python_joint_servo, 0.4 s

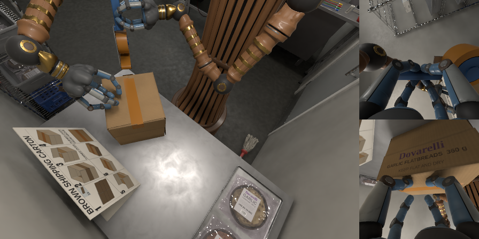R joints 41 90 -103 71 136 -82 -145, 724 -186 1122, -34 57 -75, -88 9 46, 51, tips 0 -35 178, 36 0 179, 0 36 179, -36 0 179. L joints -15 28 -72 120 -43 -68 79, 427 -396 1243, 76 -65 0, -28 -33 -90, 18, tips 0 19 174, 16 6 174, -9 -19 175, -24 -5 176. Torso joints 453. Base. Camera 904 208 1700, -41 -18 -89, -56 82 9
right.servo_j([0.718, 1.568, -1.792, 1.236, 2.368, -1.431, -2.526])
right.gripper.move(0.051)
right.move_thumb(0.000, -0.035, 0.178)
right.move_index(0.036, 0.000, 0.179)
right.move_middle(0.000, 0.036, 0.179)
right.move_ring(-0.036, 0.000, 0.179)
left.servo_j([-0.264, 0.485, -1.259, 2.087, -0.742, -1.193, 1.378])
left.gripper.move(0.018)
left.move_thumb(0.000, 0.019, 0.174)
left.move_index(0.016, 0.006, 0.174)
left.move_middle(-0.009, -0.019, 0.175)
left.move_ring(-0.024, -0.005, 0.176)
torso.move(0.453)
base.move(0.000, 0.000, 0.000)

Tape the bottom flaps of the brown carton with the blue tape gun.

right.servo_j([0.712, 1.553, -1.799, 1.220, 2.365, -1.435, -2.536])
right.gripper.move(0.061)
right.move_thumb(0.000, -0.046, 0.182)
right.move_index(0.046, -0.013, 0.182)
right.move_ring(-0.035, 0.000, 0.179)
left.servo_j([-0.271, 0.475, -1.373, 1.913, -0.878, -1.147, 1.324])
left.gripper.move(0.003)
left.move_thumb(-0.002, -0.001, 0.161)
left.move_index(-0.012, -0.019, 0.152)
left.move_middle(0.011, 0.014, 0.151)
left.move_ring(0.013, 0.019, 0.149)
base.move(0.000, 0.000, -0.001)
